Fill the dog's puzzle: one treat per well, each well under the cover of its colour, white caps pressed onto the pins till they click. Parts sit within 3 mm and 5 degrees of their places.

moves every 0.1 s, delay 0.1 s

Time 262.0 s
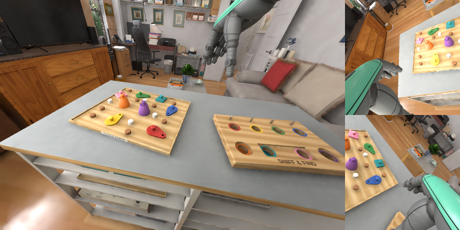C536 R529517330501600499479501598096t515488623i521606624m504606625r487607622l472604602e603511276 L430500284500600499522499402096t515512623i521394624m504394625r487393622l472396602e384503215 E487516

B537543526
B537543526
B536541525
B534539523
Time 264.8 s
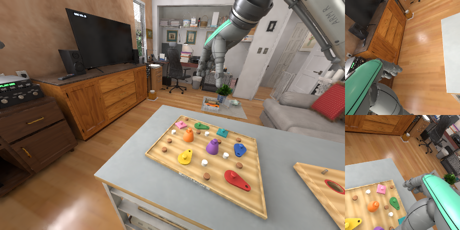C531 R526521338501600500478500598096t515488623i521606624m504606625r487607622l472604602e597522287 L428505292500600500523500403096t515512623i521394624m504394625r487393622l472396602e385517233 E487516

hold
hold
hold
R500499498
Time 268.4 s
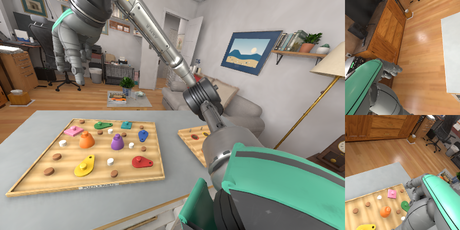C528 R440526324494599487418503558072t515488623i515605624m506544574r490540566l479539560e531526338 L401508228500600499582500443096t515512623i521394624m504394625r487393622l472396602e410518155 E445520

R483499474474503511500e498508501
R482497471469504511500e497510501
R482494469464505510500e496512501
R481491468458507508500e495513501
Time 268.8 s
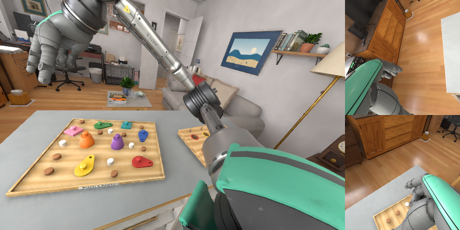C528 R431525312478585451420513558072t515488623i515606624m506544574r490540566l479539560e532530338 L401508228500600499582499443096t515512623i521394624m504394625r487393622l472396602e409518155 E445520

R481488469454508506500e495516501 L501501499
R481485473450509503500e494518501
R482483478446510500500e493519500
R482482486442511497500e494521500
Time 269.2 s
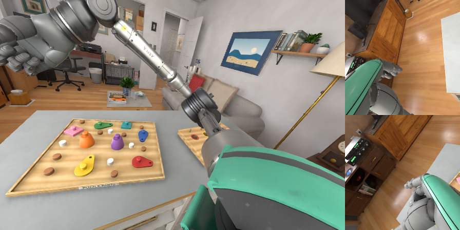C528 R423519299466546418424538552072t515488623i515606624m506544574r490540566l479539560e532535339 L401508228500600499582499443096t515512623i521394624m504394625r487393622l472396602e410518155 E445520

R481480495438511494500e494521499
R481484506434510490500e494523499
R480487518431510487500e494523498
R480495530428510485500e495524498
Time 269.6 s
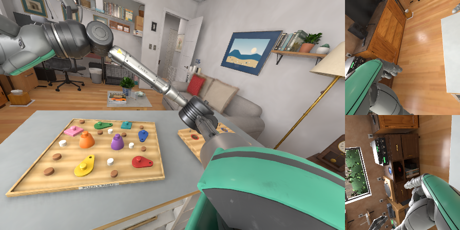C528 R413507295450465421436576506072t515488623i515606624m506544574r490540566l479539560e532543339 L401508228500600499582500443096t515512623i521394624m504394625r487393622l472396602e410518155 E445520

R481501540426510484500
R483510547426509484500
R487512549428509487500
R493511548432510490500
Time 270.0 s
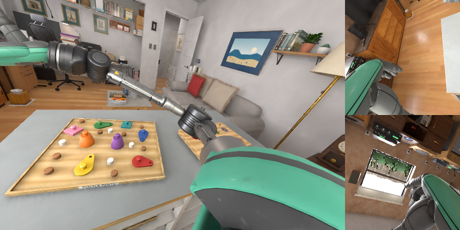C528 R404505313429430491450559437072t515488623i515606624m506544574r490540566l479539560e533550338 L402507228500600499582500443096t515512623i521394624m504394625r487393622l472396602e410518155 E445520

R500507545436510494500
R507502541440511499500e500496500
R513502537442511503500e501490501
R518500534444512507500e500489501
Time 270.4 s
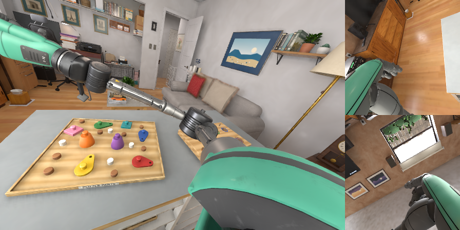C528 R402510333425457551444501417072t515488623i515606624m506544574r490540566l479539560e535550338 L402507228500600499582500443096t515512623i521394624m504394625r487393622l472396602e410518155 E445520

R522507533445513510500e501490501
R525510531447514513500e501489501
R529512528449515517500e502490501
R532514525452517519500e501491501
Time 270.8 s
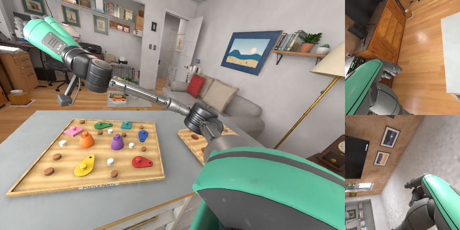C528 R409514349439506579435439454072t515488623i515606624m506544574r490540566l479539560e538545339 L401508228500600499582500443096t515512623i521394624m504394625r487393622l472396602e410518155 E445520

R535515522455519521500e501490501
R537516519459520523500e500491500
R540516517464522524500e502491500
R543516515468524524500e502491500
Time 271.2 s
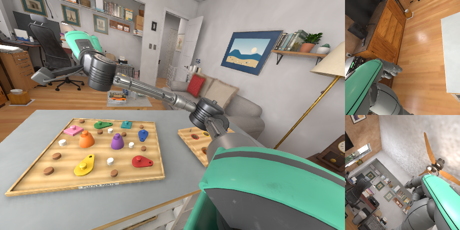C528 R423521359450545575454414521072t515488623i515606624m506544574r490540566l479539560e541541339 L402508228500600499582499443096t515512623i521394624m504394625r487393622l472396602e410518155 E445520

R545519512470525523500e501493500
R546523512472527518500e500494500
R544531512473526508500e499496500
R537536511474520497500e498499500
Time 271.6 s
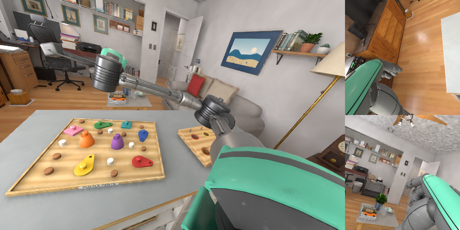C528 R443531366458564564502430571072t515488623i515606624m506544574r490540566l479539560e545538339 L402508228500600499582499443096t515512623i521394624m504394625r487393622l472396602e410518155 E445520

R527536507475510488500
R518533502476502484500
R512529498478497484500
R509525496480495485500
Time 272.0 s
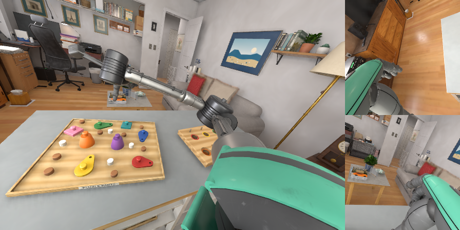C528 R454545369475585547512455588072t515488623i515606624m506544574r490540566l479539560e547538339 L401508228500600499582500443096t515512623i521394624m504394625r487393622l472396602e409518155 E445520

R509520495482494488500
R508517494484493490500
R507514493486493492500
R505511493488494494500
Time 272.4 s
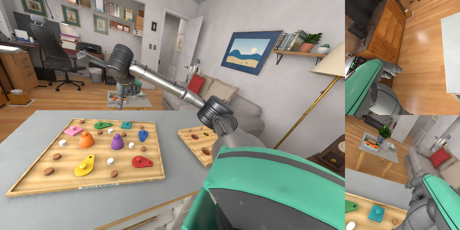C528 R459556366491598520498480598072t515488623i515606624m506544574r490540566l479539560e548538339 L401508228500600499582499443096t515512623i521394624m504394625r487393622l472396602e410518155 E445520

R504508494491496496500
R504505495493497497500
R503503496495497498500
R502502497497498499500
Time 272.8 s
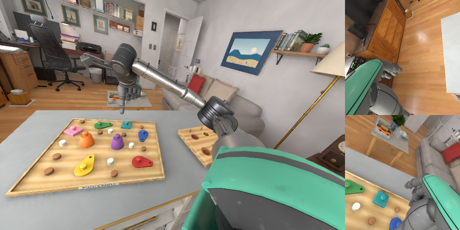C528 R461560363499600503489497599072t515488623i515606624m506544574r490540566l479539560e548538339 L401508228500600499582500443096t515512623i521394624m504394625r487393622l472396602e410518155 E445520

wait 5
R502500499
hold
hold
hold
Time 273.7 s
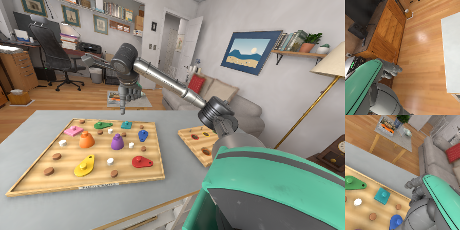C528 R461561362500600500487500599072t515488623i515606624m506544574r490540566l479539560e549539339 L401508228500600499582500443096t515512623i521394624m504394625r487393622l472396602e409518155 E445520

Rt500505501i500495501
Rt500511502i500490502
Rt500512501i500489501
Rt500513500i500487500
Rt500510500i500489500
Rt500511500i500488500
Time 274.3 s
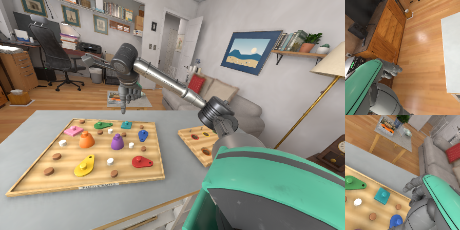C528 R461561362500600500487500599052t515501625i516592625m506544574r490540566l479539560e549539339 L401508228500600499582500443096t515512623i521394624m504394625r487393622l472396602e410518155 E445520

Rt500513500i500487500
Rt500511500i500488500
Rt500510500i500488500
Rt500509500i500495500
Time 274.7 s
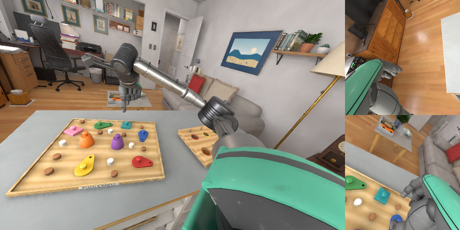C528 R461561362500600500487500599029t515515625i516576625m506544574r490540566l479539560e549539339 L401508228500600499582500443096t515512623i521394624m504394625r487393622l472396602e410518155 E445520

Rt500508500i500495500
Rt500503499i500493499l500500499
Rt501517495i502478494m500500498r500501498l500500498
Rt500504499i500496499m501500500r500501500l500500499
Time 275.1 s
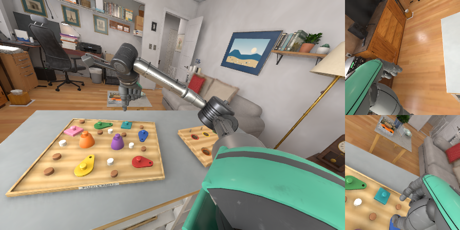C528 R461561362500600500487500599016t515525625i516568625m506544574r490540566l479539560e549539339 L401508228500600499582500443096t515512623i521394624m504394625r487393622l472396602e410518155 E445520

R501508499t501515496i501489496m500500498r500500498l500500499
R501521500t499492502i498512503m500500501r500500501l500500501
R501532500
R501535500
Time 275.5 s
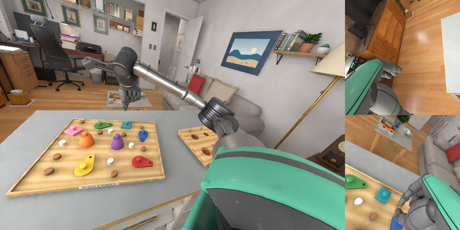C528 R461565363500600500487500599000t516536622i516557622m506544573r490540565l478539559e549540339 L401508228500600499582500443096t515512623i521394624m504394625r487393622l472396602e410518155 E445520

R501535500t500496501m500500501
R501534499
R501530499
R501523499
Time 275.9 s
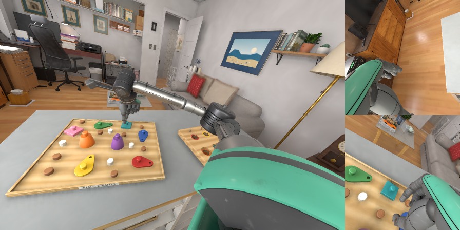C528 R461579363500600500487500599015t515526624i515567625m506544574r490541566l478539559e552544338 L401508228500600499582500443096t515512623i521394624m504394625r487393622l472396602e410518155 E445520

R502515499
hold
hold
R501500500
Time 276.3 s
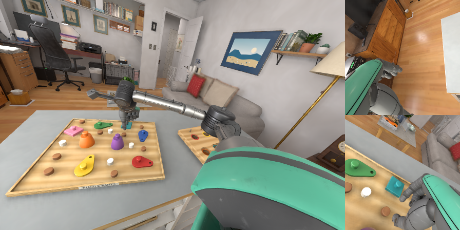C528 R462586362500600500487500599015t515526624i515567625m506544574r490541566l478539559e553545338 L401508228500600499582500443096t515512623i521394624m504394625r487393622l472396602e410518155 E445520

hold
R500504499
R498510498
R497517499
R497522499
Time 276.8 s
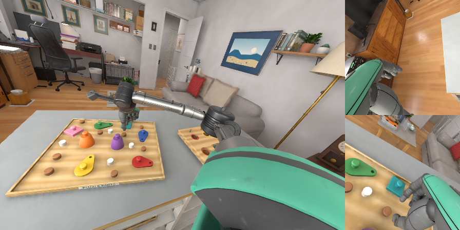C528 R461588362500600500487500599015t515526624i515567625m506544574r490541566l478539559e552546338 L401508228500600499582500443096t515512623i521394624m504394625r487393622l472396602e409518155 E445520

R499523499
R500520499
R501516499
R501511499
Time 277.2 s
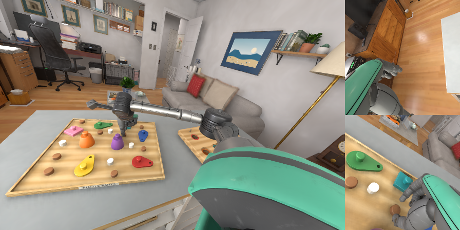C528 R460597362500600500487500599015t515526624i515567625m506544574r490541566l478539559e552548338 L401508228500600499582499443096t515512623i521394624m504394625r487393622l472396602e410518155 E445520

R501506499
hold
hold
hold
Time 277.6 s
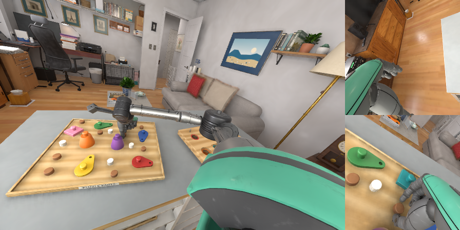C528 R460599362500600500487500599015t515526624i515568625m506544575r490541566l478539559e552549338 L401508228500600499582500443096t515512623i521394624m504394625r487393622l472396602e409518155 E445520

Rt500505500i500496500
hold
Ri500495500
Rt501505500i501494500
Rt500504500i501494500
Rt500500499i500497499
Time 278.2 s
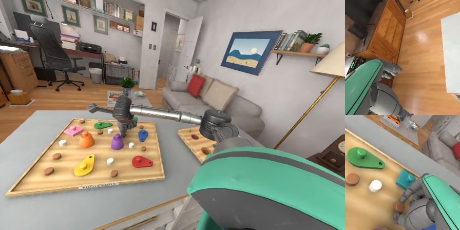C528 R460599362499600500487500599009t515530624i515565626m506544574r490541566l478539559e552549338 L401508228500600499582500443096t515512623i521394624m504394625r487393622l472396602e409518155 E445520

Rt500504499i501493498m500500499r500500499l501500499
Rt501508498i502490497m500500497r500500497l501500497
R501497498
R501487498t501509498m500500497r500500497
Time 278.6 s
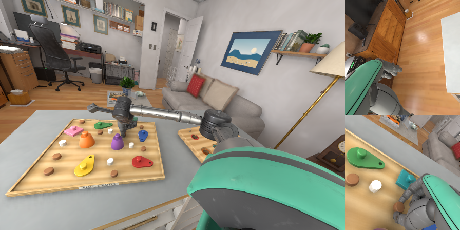C528 R460599362500600500487500599008t515531624i516563626m506544573r490541564l479539558e552549338 L401508228500600499582500443096t515512623i521394624m504394625r487393622l472396602e409518155 E445520

R508476500500501500500m500500497r500500497l501501497
R522470503500503499500m500500497
R535472504500506500500m500500497r500500497
R544479506500509500500m500500497r500501497l500500498
